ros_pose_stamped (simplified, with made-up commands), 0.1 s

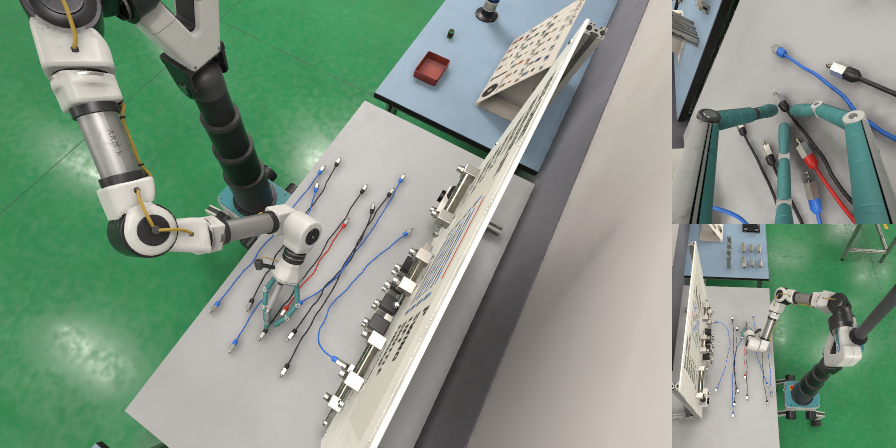R 495 -386 25, 14 -77 -62, -12 61 -78, 18, tips 0 -15 199, 13 8 199, -14 8 199. Base. Camera 709 -396 1038, -22 33 -92, 81 59 2
pose: {position: {x: 0.4955, y: -0.3860, z: 0.0249}, orientation: {x: -0.086, y: 0.896, z: -0.434, w: 0.038}}
gripper: {position: 0.0183}
thumb: {thumb_x: 0.0000, thumb_y: -0.0155, thumb_z: 0.1994}
index: {index_x: 0.0130, index_y: 0.0081, index_z: 0.1993}
middle: {middle_x: -0.0136, middle_y: 0.0081, middle_z: 0.1993}
base: {forward: 0.0000, left: 0.0000, turn_left: 0.000}

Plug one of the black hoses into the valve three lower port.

pose: {position: {x: 0.4974, y: -0.3926, z: 0.0144}, orientation: {x: -0.086, y: 0.894, z: -0.438, w: 0.040}}
gripper: {position: 0.0187}
thumb: {thumb_x: 0.0000, thumb_y: -0.0153, thumb_z: 0.1989}
index: {index_x: 0.0129, index_y: 0.0081, index_z: 0.1993}
middle: {middle_x: -0.0143, middle_y: 0.0082, middle_z: 0.1993}
base: {forward: 0.0001, left: -0.0001, turn_left: 0.000}
